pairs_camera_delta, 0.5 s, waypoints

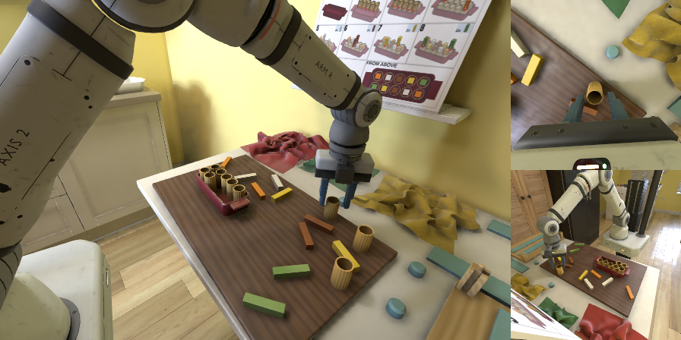R 185 73 551, 0 86 51, 98 10 -16, 44. Camera 404, 1 -86 -51

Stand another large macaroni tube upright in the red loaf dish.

position x=-1 y=-1 z=+0 rotation rx=-0.5 ry=+0.0 rz=-0.1 grip=-17
